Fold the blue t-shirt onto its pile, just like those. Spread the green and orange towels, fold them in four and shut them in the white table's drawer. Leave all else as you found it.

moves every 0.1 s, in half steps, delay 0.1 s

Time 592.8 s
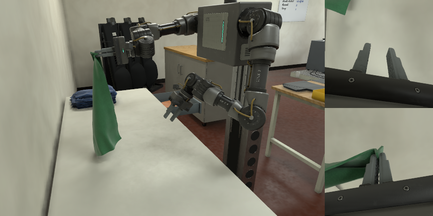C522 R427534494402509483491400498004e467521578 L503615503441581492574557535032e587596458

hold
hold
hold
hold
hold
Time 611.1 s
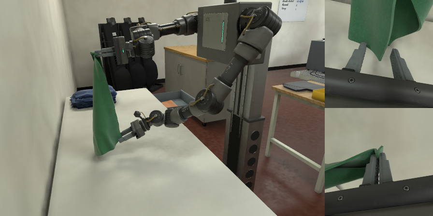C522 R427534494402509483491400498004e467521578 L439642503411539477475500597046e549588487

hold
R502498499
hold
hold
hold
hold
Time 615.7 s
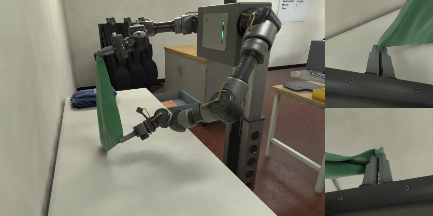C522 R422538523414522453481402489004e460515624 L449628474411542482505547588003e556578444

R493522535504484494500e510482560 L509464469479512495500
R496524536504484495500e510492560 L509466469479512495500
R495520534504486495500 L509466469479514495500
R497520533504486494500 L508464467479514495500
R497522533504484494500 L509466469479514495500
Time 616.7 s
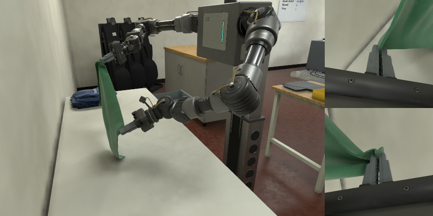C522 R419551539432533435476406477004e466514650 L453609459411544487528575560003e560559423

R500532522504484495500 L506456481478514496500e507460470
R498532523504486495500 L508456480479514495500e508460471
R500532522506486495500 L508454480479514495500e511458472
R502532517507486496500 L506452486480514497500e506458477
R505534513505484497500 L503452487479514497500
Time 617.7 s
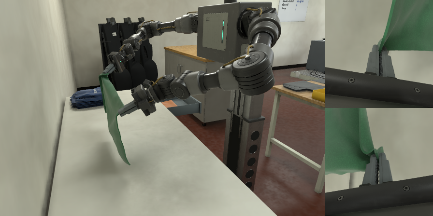C522 R420569548454543422478410463004e471518659 L456584451412546491544588519003e563538410

R505532509505486497500 L503454489480514497500
R504520507504490498500 L501472493487508497500
hold
R501502502502500499500
hold
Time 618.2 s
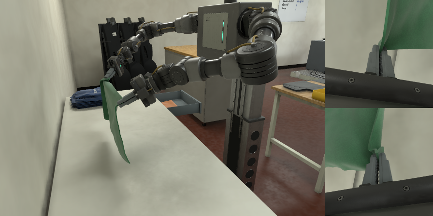C522 R421575550462547420480412458004e471519659 L456575450412547493547588504003e564531408

R500498500
hold
hold
hold
hold
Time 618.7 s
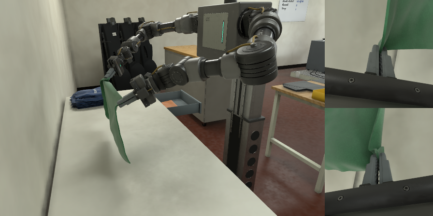C522 R421575550462547420480412458004e471519659 L456576450412547493547588504003e564531408

hold
hold
hold
hold
hold
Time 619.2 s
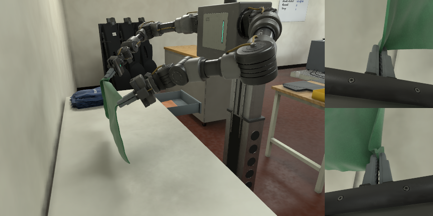C522 R421575550462547420480412458004e471519659 L456576450412547493547588504003e564531408

hold
hold
hold
hold
hold
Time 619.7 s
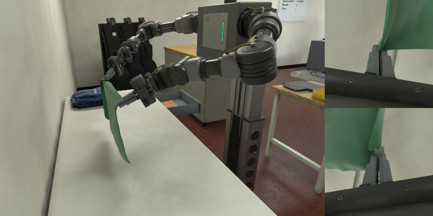C522 R421575550462547420480412458004e471519659 L456576450412547493547588504003e564531408

hold
hold
hold
hold
hold
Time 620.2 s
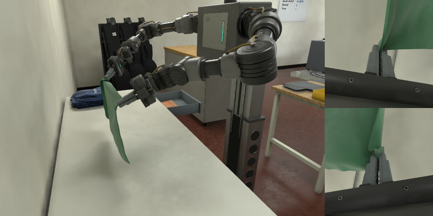C522 R421575550462547420480412458004e471519659 L456576450412547493547588504003e564531408

hold
hold
hold
hold
hold
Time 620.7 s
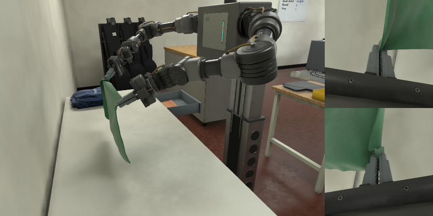C522 R421575550462547420480412458004e471519659 L456576450412547493547588504003e564531408

hold
hold
hold
hold
hold
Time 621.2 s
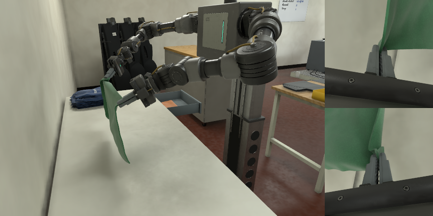C522 R421575550462547420480412458004e471519659 L456576450412547493547588504003e564531408

R504526503503496501500 L505524502499502498500e499506503
R507554505504490500500 L510550502500502496500e502516504
R510568506505488497500e496522488 L513564503500500496500e504528507
R512564510505488497500e496518488 L513564504500500496500
R532560515 L531562511500500496500
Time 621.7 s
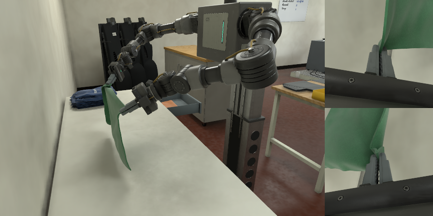C522 R422584550467549419482413455004e471523657 L458584450413549493549587504003e564534408

R553556520504496500500 L550558519500500496500
R564552524504498500500 L563552522
R565550523504498498500 L565550521498500496500
R561552523504498498500 L563554517500500496500
R557554520504498498500 L559556515500500496500e530530505
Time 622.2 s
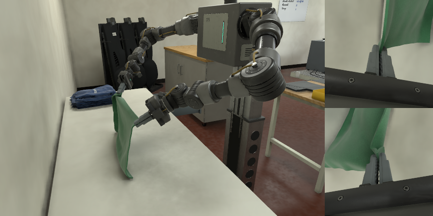C522 R436600556471552420482415451004e474529661 L471600455415553493552585504003e570543409

R555554519506498499500 L559556515500500496500e528530506
R557552520 L560552517e529532508
R560554521504500498500 L562554520501500497500
R563554522504498498500 L562552520500500496500
R561556523506498499500e514526506 L561552523
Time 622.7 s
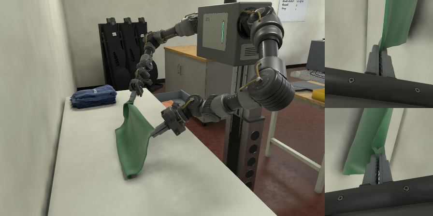C522 R451615561473556421482417448004e479536665 L487615460417556493555583505003e578552411

R558554522e514524506 L558552522500500496500
R555550519504498498500 L555550519
R549544517504498498500 L551544517500500496500
R548542518506498499500 L549542517500500496500
R548540518504498500500 L548542518500500496500
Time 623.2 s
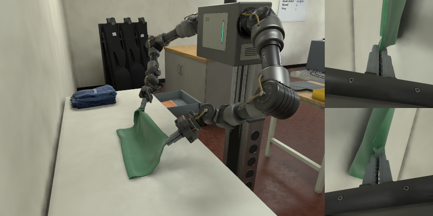C522 R466628566475558423482419444004e483543666 L502628465419559494559581505003e585562415

R547542517504496498500 L548542518500500496500
R547542517504498498500 L548542518500500496500e516526519
R549542517506498499500 L549542517500500496500e516526519
R549542517506498499500 L547542517500500496500e519526520
R549540517504498498500 L547542517500500496500e520526521
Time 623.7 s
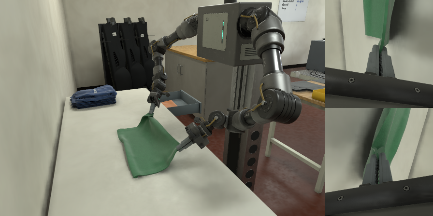C522 R477638571477561424482421441004e487550667 L513638469421561494561579505003e591569420

R550540519504498498500 L548542518500500496500e520524521
R548540518504498500500 L548542516500500496500e520522521
R547542517504498500500 L549540517500500496500e519522520
R541536515504498498500 L543534514500500496500
R538528512504498498500 L537528510500500496500
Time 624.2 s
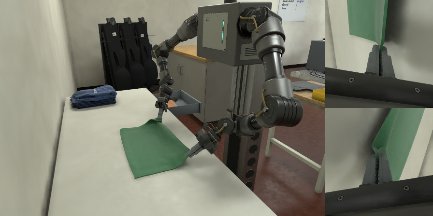C522 R491649575479564426483423438004e492557667 L527650474424564494564577505003e596575425

R535524511504500500500 L534526510
R535524511504500500500 L535524511500500496500
R535524511504500500500 L536524513
R533522512504500498500e510516493 L532522510501500497500
R522514507 L520514508501500497500
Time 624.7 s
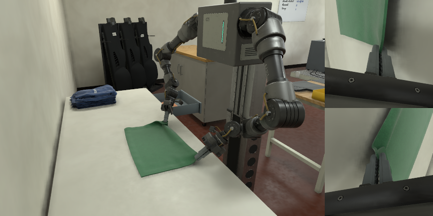C522 R500656578480566428483425436004e496562667 L536656477425566494566575505003e600579429

hold
R500502500
hold
L502500499
L502500499
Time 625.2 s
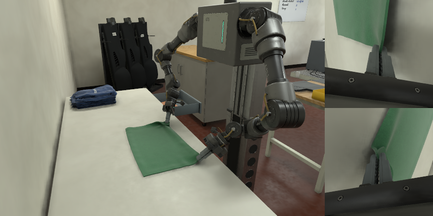C522 R501657579480567428482425436004e497563666 L537657478426567494567574505003e601579430

hold
R500502500 L501500497
hold
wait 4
R498500501500500500514 L500500500500500500514
R500498500500500500505 L502498499500500500507
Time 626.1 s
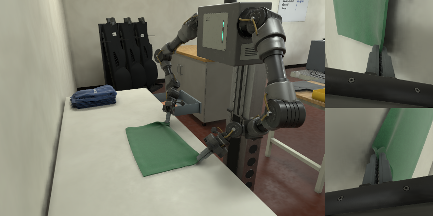C522 R502657579480567428482425436004e497564666 L537657478426567494567574505003e602579430

R501498502
hold
hold
L500500500500500500497
hold
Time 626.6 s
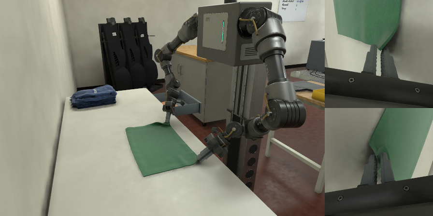C522 R502657579480567428482425436008e497563666 L538657477426567494567574505010e602579430

L500500500500500500505
hold
hold
R500498500500500500510 L500500500500500500510
L501498502
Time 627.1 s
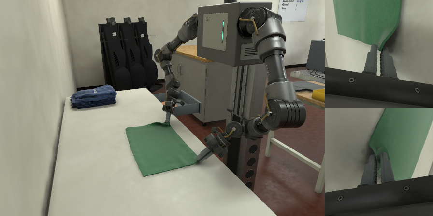C522 R502657579480567428482425436008e497563666 L538657477426567494567574505008e602579430

hold
hold
R500498500500500500510 L500498500500500500508
hold
hold
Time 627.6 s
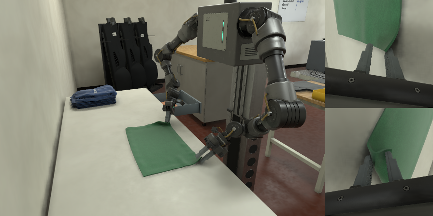C522 R502657579480567428482425436028e497563666 L538657478426567494567574505026e602579430

hold
L500498500
hold
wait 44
R500498509 L504500500
R502496521 L515498499
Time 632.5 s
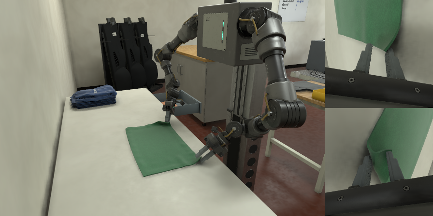C522 R501657579480567428482425436028e497563666 L538656478426567494567574505026e602579430

R506498533 L525498496
R507498537 L527498495
R507498537 L527498495
R506496538 L527496495
R505496536 L527496495
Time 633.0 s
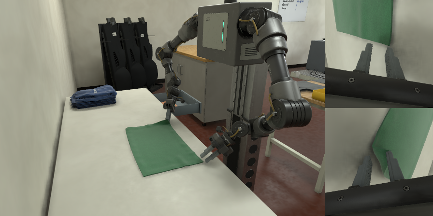C522 R503656588480567428482426436028e499560671 L544656477426567494567574505026e606578429

R504496534 L526496498e510498497
R505484531e515480530 L526484498
R502462526e516466539 L520462499e530486489
R502446521e509454540 L520446499e544480489
R506440520 L519442502e549480491
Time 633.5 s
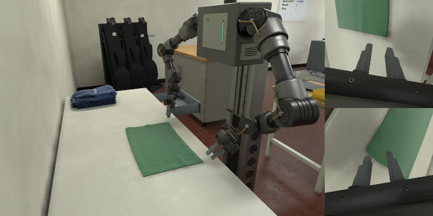C522 R503650596480567428482426436028e502555679 L550650476426567494567574505026e611576427

R506440520 L520444499e547480492
R503442519 L520442499e550478492
R501454515500500500500 L514452497e543482496
R499476507 L508476498
hold
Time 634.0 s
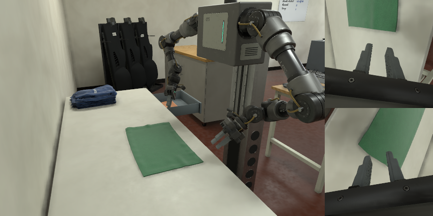C522 R504637601480567428482426435028e504542687 L555637476426567494567574505026e623571425

hold
hold
hold
hold
hold
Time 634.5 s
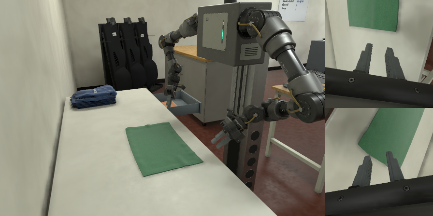C522 R504636601480567428482426436028e504541688 L555637476426567494567574505026e624571425

L498500501
hold
hold
hold
B500500501
B500500510
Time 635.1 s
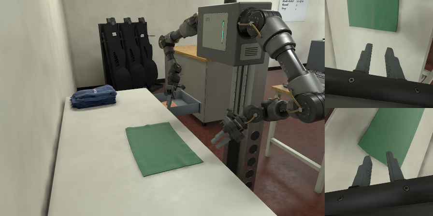C522 R504636601480567428482426436028e505541688 L555637476426567494567574505026e624571425

B500500527
R499500498 L502500499 B500500545
B500500556
B500500560
L502500499 B500500556
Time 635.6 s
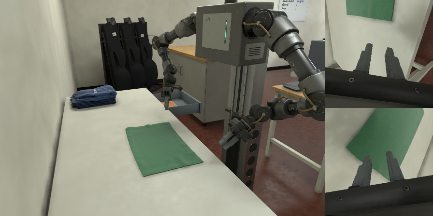C522 R500637590489567426490426434028e490541677 L565637472427567485566574513026e639571430

R500500500 B500500546
B500500529
L498500501
R500500504 L496500502
hold
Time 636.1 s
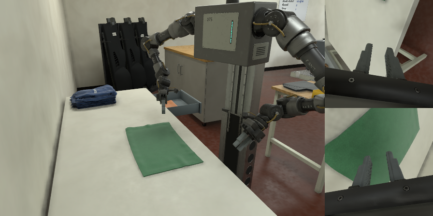C522 R497637576499567426499426433028e474541661 L578637469430567475563574522026e657571438

hold
hold
hold
L498502501
L493504508504498500500
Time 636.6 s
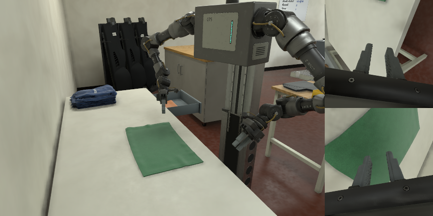C522 R497636577499567426499426433028e475541661 L577637469430567475563574522026e657571438

L486510521513494500500
L477516534521492501500
L467522546527490500500
L457526556532486497500
L450528566538482494500
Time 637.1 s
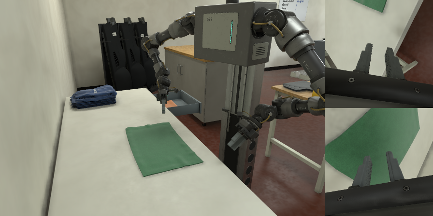C522 R497636577499567426499426433028e475541661 L572640476431570481562571535026e653575440

L446528575541480493500e456540529
L441526582545476491500
L437524588546474488500
L435516589543472487500
L433510588541468484500
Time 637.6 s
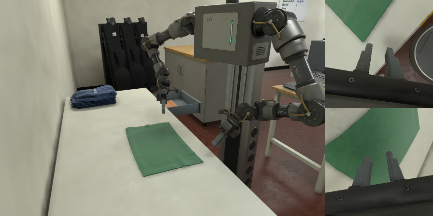C522 R497636577499567426499426433028e475541661 L557647496438579496555547570026e640586448

L434504586537466481500e420538545
L435496580533462481500e414532544
L437488575528460481500e414526546
L438482568524460481500e415520550
L442476559519458484500e418516551
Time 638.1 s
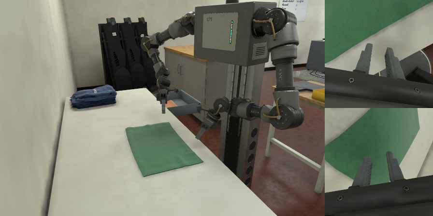C522 R497636577499567426499426433028e475541661 L540648517451587504532513594026e618596460

L447470550515458486500e426512553
L450464543512460487500e432508555
L452462533506460490500e434502552
L459462530504462494500e440498546
L463462521503466496500
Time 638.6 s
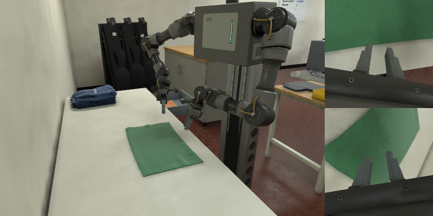C522 R497637577499567426499426433028e475541661 L525640530461592498496500600026e598598473

L470464515501472497500
L475470513499476498500e462496531
L480476510500480500500e472496525
L488482506500486500500e482498518
L494490501
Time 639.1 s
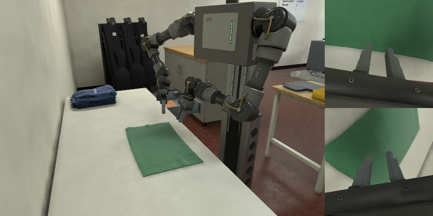C522 R497637577499567426499426433028e475541661 L518632534464593489471500596026e586597482

L498496501500498500500
hold
hold
R497500495503500501503 L500502500500500500504
R479504468511496503500 L500508500
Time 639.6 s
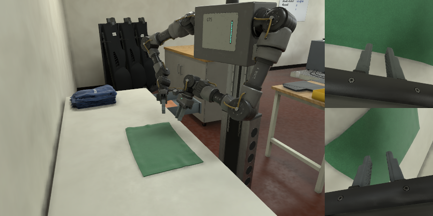C522 R497637577499567426499426433028e475541661 L517630534465593488468500595026e585596483

R459508438522494507504 L501514497500500500508
R447508422528492511500 L501516497
R448506421528490511504 L501516497500500500504
R455506424528490511500e445500409 L500516500
R456506428528492511503e442494395 L500516500500500500503
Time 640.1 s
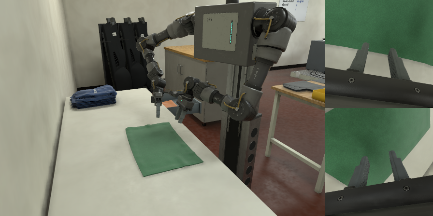C522 R487638562498579438508439421039e466543649 L517633534465593488468500595038e585596482

R454506427530492510500e445492384 L501516502
R450506424530492510504e452488374 L502516499500500500504
R448506423528492511500e459486366 L501516497
R448506423528492511503 L499516498500500500504
R450506424530492510500 L500516500
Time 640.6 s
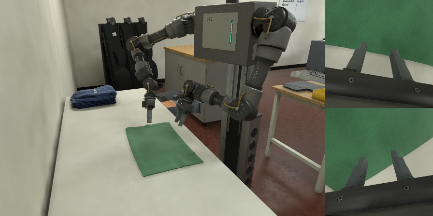C522 R475640543494591459519461410046e454541619 L517638534465593488468500595045e585596482

R452504423530492510504 L500514500501500502503
R450502424530492510500 L502516499
R450502424530492510503 L502516499500500500504
R448502425528492511500 L501516502
R453506430527492509500e538492373 L501518502
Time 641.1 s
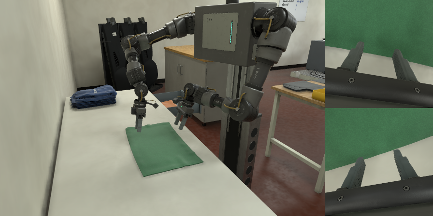C522 R461641523488598483528487405056e453537583 L517642534464593488467500595056e585596481

R471520456516494505500e533504411 L500526500
R494536483506498504500 L500534500
R504546503 L501538502
R505548504 L499536503
R502548504 L498538501
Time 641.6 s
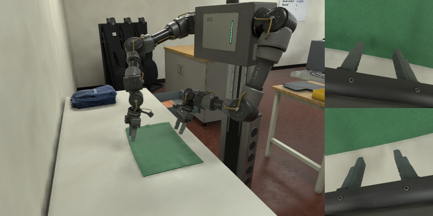C522 R455648513483598495532500405056e460540564 L517650534465593488467500595056e585596481

R503546501 L500536500
R502528499 L502524499
hold
L501500502
hold
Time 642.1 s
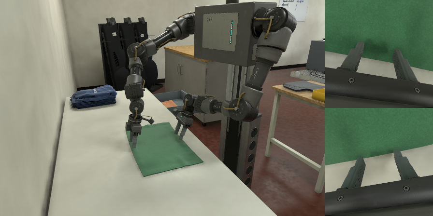C522 R455656513483598494532500405056e464546563 L517657534465593488467500595056e585597482

R501502502 L500502500
R504514503 L499512498
R506526504 L499522498
R505524502 L500520500
R502514499 L502512499
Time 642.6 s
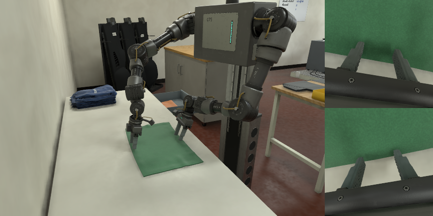C522 R456659514483598494532500405056e465548563 L516659534465593488467500595056e585597482

R502508499 L502506499
R502508499 L502506499
R502508499 L502508499
R503508501 L501508497
L501508497
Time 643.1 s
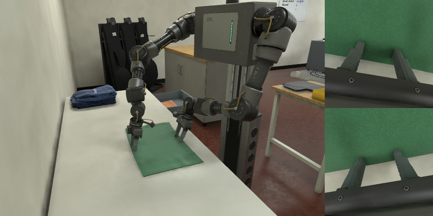C522 R456661514483598494532500405056e466550562 L517661534464593488467500595056e585597482

hold
hold
R501508502501500497490 L501508497499500498490
R501508502501500497490 L501508497499500498490
R503508501500500500490 L501508497502500499490
hold
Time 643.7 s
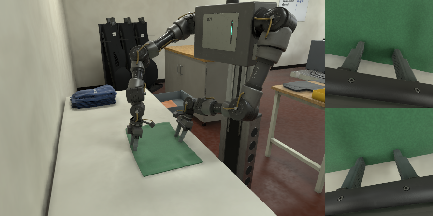C522 R456662514484598494532500405055e466550562 L517661534464593488467500595048e585597482

R500508500500500500504 L501508497499500498504
hold
R501508502501500497497 L501508497499500498496
hold
L501508497500500500490
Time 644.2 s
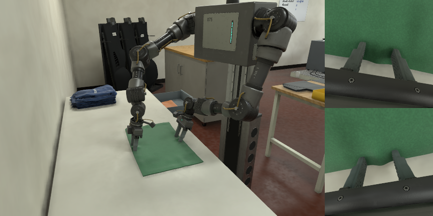C522 R456661514483598494532500405050e466550562 L517661534464593488467500595050e585597482

L502508499500500500496
L499508498499500498503
L499508498
R500508500500500500490 L501508497502500499492
R500508500500500500490
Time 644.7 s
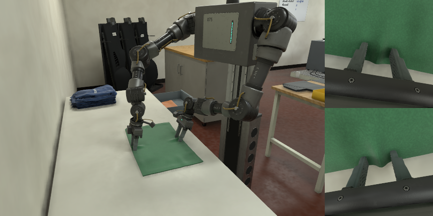C522 R456661514484599494532500405043e466550562 L517661534464593488467500595043e585597482

R500508500500500500504 L501508497499500498491
hold
L499508498499500498503
hold
R499508503500500500490 L499508498500500500495
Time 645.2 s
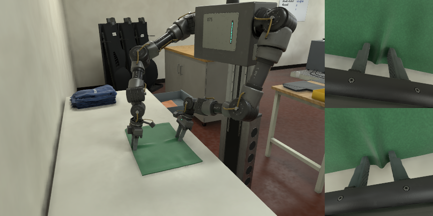C522 R456661514484598494532500405037e466550562 L517661534464593488468500595034e586597482

R499508503500500500490
R499508503502500499490 L499508498500500500490
R499508503502500499494 L499508498499500498497
R500508500500500500503 L501508497499500498504
hold
